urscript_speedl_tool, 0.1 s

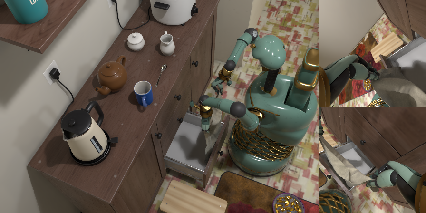R 191 1523 1059, 28 93 -26, -91 34 24, 0, tips 12 34 106, 17 41 105, 2 39 106. L 103 1545 851, 20 95 23, 12 -26 96, 0, tips 12 -36 105, 19 -39 104, 3 -42 107. Camera 2068, -8 84 54, 100 10 0

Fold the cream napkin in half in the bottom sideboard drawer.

speedl(in_tool([0.000, 0.000, 0.000, 0.00, 0.00, 0.00]), a=5) # right
rq_move(255) # right
set_thumb([0.000, 0.000, 0.000]) # right
set_index([0.000, 0.000, 0.000]) # right
set_middle([0.000, 0.000, 0.000]) # right
speedl(in_tool([0.000, 0.000, 0.000, 0.00, 0.00, 0.00]), a=5) # left
rq_move(255) # left
set_thumb([0.000, 0.000, 0.000]) # left
set_index([0.000, 0.000, 0.000]) # left
set_middle([0.000, 0.000, 0.000]) # left
